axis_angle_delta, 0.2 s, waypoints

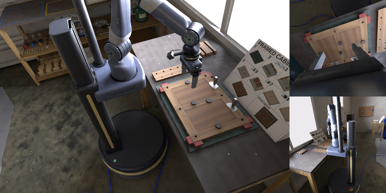R 316 -295 233, 0 0 -100, 2 100 0, 90. Base. Camera -22 -867 846, 14 66 -74, 94 -31 -10

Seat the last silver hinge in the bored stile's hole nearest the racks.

done
